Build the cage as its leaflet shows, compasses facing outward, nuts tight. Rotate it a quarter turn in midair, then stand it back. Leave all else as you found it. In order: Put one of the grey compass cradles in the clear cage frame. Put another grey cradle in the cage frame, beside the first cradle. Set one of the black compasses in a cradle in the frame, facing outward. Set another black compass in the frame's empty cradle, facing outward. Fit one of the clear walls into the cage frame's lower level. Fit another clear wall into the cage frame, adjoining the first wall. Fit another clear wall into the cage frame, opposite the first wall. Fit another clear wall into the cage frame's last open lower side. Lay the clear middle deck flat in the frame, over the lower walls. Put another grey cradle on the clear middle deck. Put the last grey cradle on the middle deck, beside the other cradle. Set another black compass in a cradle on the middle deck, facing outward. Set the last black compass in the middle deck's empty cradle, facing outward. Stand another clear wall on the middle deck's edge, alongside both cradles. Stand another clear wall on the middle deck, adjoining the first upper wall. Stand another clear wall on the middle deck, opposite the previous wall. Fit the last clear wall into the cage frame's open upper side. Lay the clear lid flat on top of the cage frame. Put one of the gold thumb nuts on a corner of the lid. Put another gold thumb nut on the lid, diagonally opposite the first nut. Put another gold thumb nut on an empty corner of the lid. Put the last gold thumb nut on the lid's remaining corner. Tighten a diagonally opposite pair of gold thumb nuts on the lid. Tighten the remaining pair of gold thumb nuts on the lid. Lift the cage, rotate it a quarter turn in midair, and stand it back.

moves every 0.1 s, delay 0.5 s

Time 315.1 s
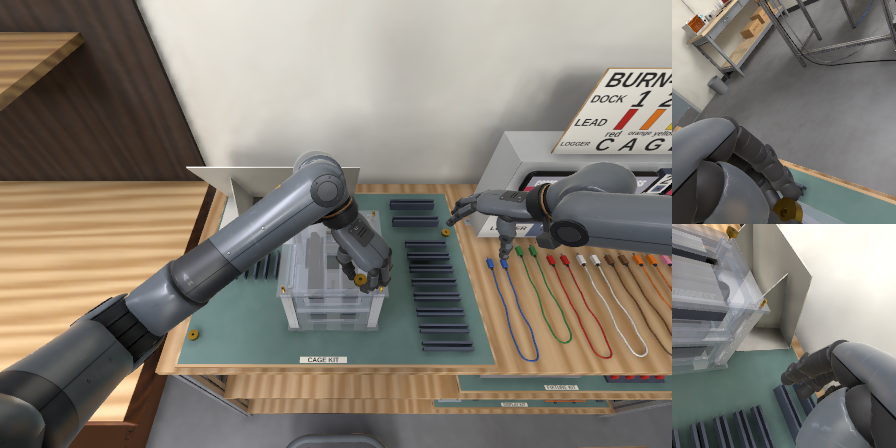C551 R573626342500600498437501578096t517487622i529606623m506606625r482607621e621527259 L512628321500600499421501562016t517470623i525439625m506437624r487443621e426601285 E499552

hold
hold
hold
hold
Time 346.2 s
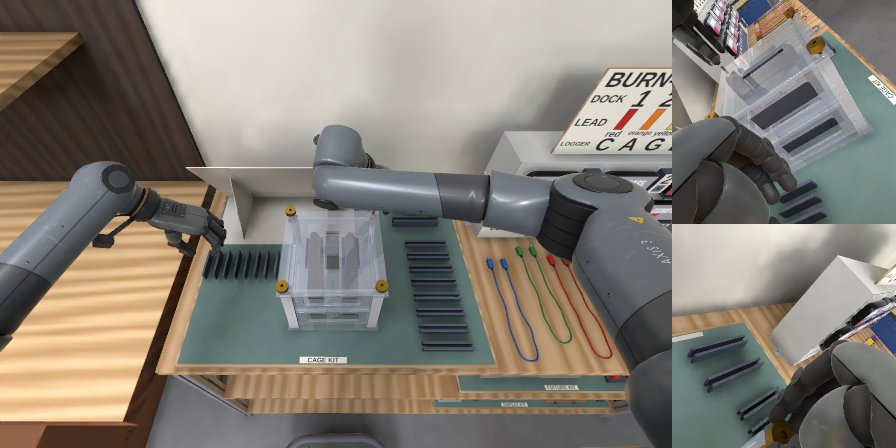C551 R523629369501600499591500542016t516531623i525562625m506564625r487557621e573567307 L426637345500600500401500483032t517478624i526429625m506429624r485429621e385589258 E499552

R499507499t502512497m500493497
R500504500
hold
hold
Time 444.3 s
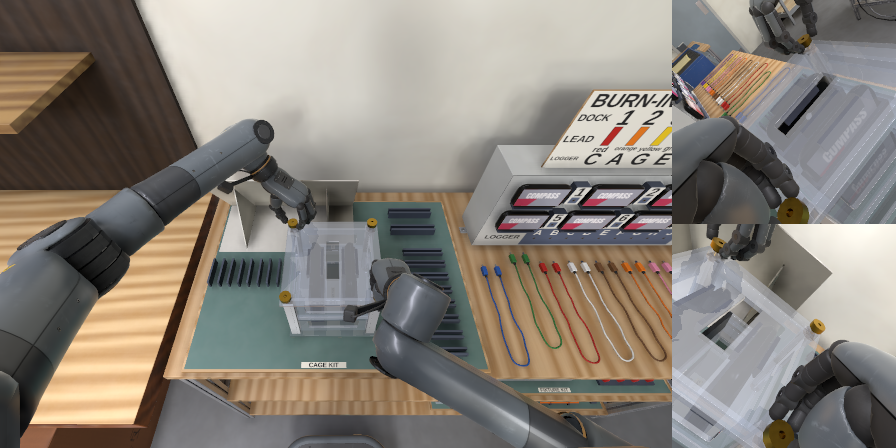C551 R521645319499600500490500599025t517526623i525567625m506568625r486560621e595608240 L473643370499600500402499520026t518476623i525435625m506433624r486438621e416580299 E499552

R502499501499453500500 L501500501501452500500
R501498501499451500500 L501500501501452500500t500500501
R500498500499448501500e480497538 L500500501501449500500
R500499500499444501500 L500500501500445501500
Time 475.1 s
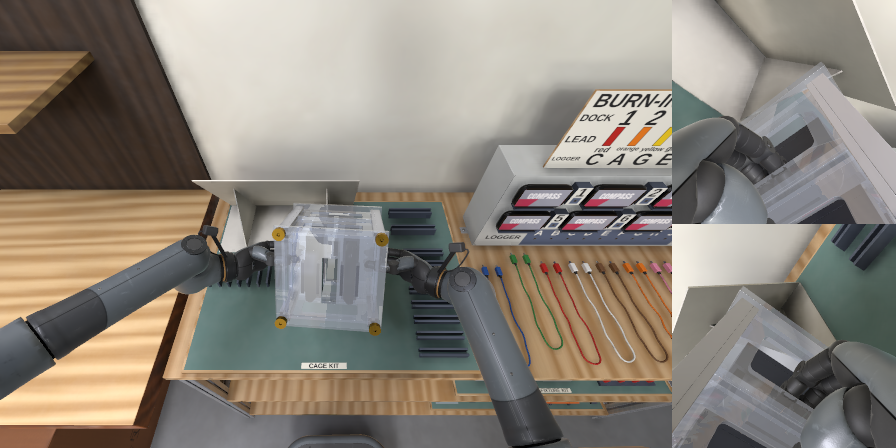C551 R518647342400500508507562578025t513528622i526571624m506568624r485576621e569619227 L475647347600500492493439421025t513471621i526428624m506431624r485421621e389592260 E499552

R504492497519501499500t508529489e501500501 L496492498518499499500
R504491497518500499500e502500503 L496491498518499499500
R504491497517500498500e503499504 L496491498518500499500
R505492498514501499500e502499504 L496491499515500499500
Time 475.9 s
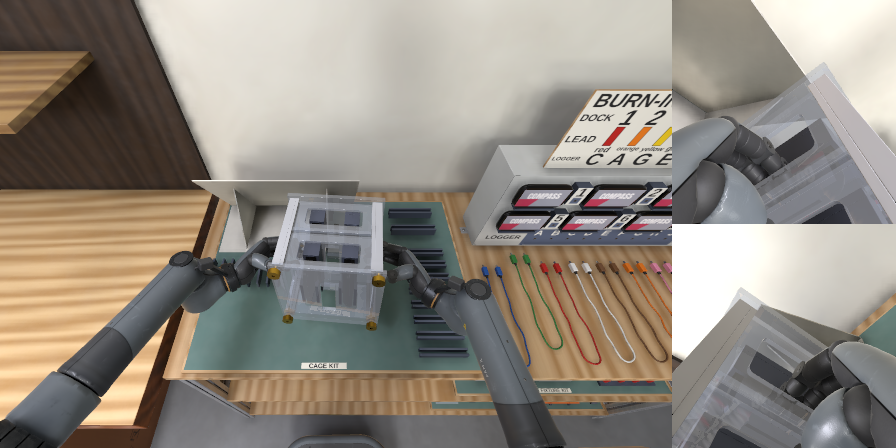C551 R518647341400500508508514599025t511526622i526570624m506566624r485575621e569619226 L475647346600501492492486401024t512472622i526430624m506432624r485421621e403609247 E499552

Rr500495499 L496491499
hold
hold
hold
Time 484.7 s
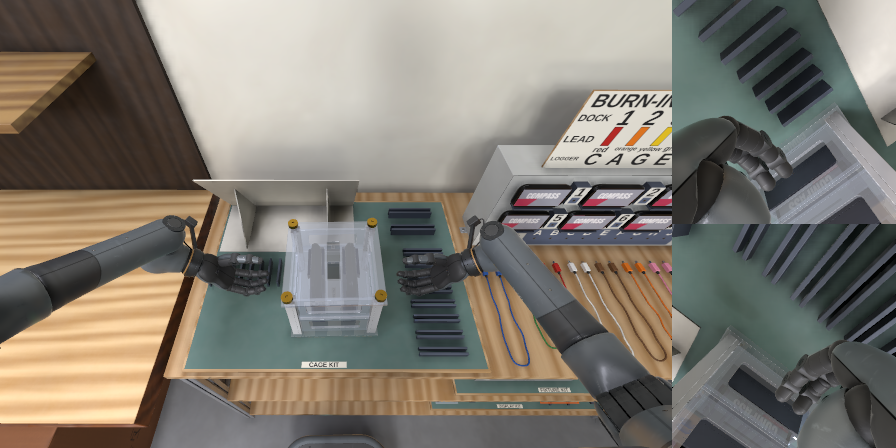C551 R542664346400501500501600500062t517507623i527586624m506586624r484586621e593606259 L452663348600500502500400499062t517493623i527414624m506414624r484414621e390581276 E499552

hold
hold
hold
hold
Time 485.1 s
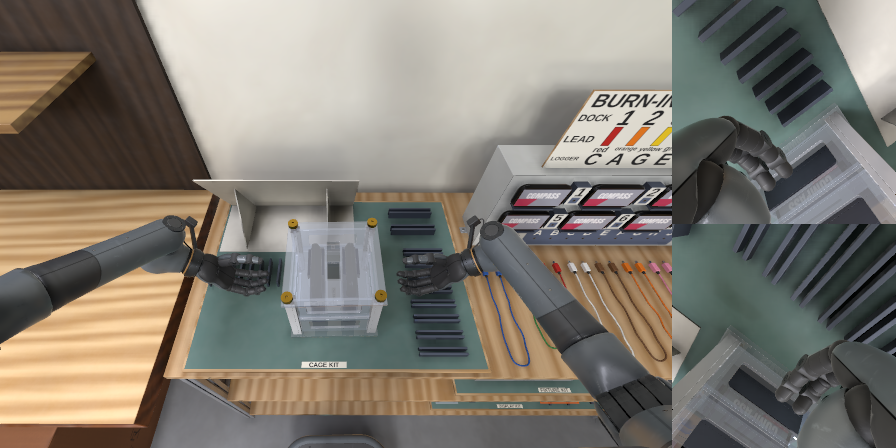C551 R542664345400501500501600500062t517507623i527586624m506586624r484586621e593606259 L452663348600500502500400499062t517493623i527414624m506414624r484414621e390581276 E499552

hold
hold
hold
hold
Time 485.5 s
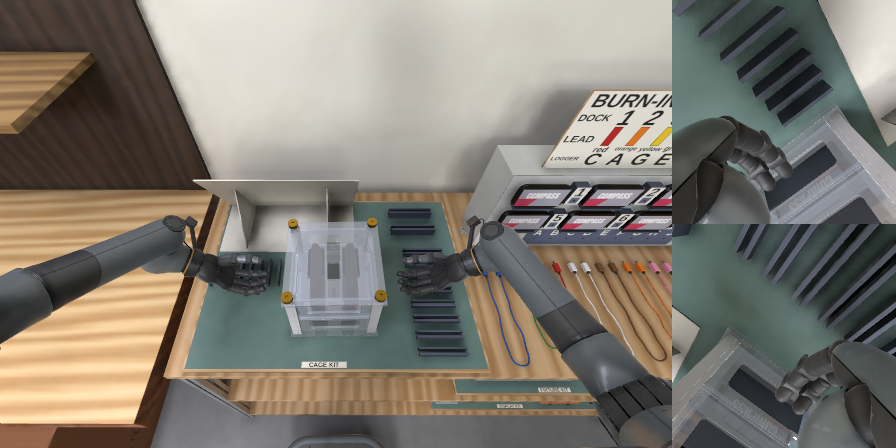C551 R542664346400501500501600500062t517507623i527586624m506586624r484586621e593606259 L452663348600500502500400499062t517493623i527414624m506414624r484414621e390581276 E499552

done
